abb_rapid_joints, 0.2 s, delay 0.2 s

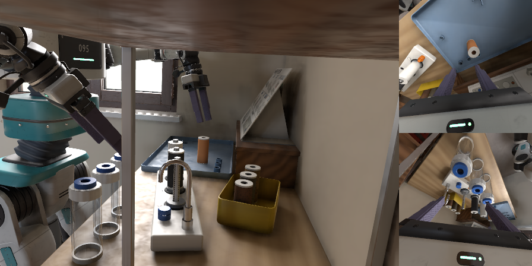R joints 110 97 -105 130 106 -57 -24, 396 -274 219, 39 51 -76, -79 61 0, 128. L joints 109 68 -105 119 -94 75 -141, 463 283 193, 30 -8 -95, 23 97 0, 60. Torso joints 378. Base. Camera 707 -806 381, -23 95 -21, 97 24 5
T_ROB_R: MoveAbsJ [109.6,97.2,-105.2,129.7,105.9,-57.3,-23.5], vmax, fine, tool0;
T_ROB_R: g_MoveTo 127.8;
T_ROB_L: MoveAbsJ [108.8,67.8,-104.6,119.3,-93.5,74.6,-141.3], vmax, fine, tool0;
T_ROB_L: g_MoveTo 59.8;
Set_torso [378.3];
Set_base [0.0,0.0,0.0];

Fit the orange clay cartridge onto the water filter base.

T_ROB_R: MoveAbsJ [109.6,97.2,-105.2,129.7,105.8,-57.3,-23.5], vmax, fine, tool0;
T_ROB_L: MoveAbsJ [104.5,74.1,-106.3,119.5,-98.9,69.5,-145.2], vmax, fine, tool0;
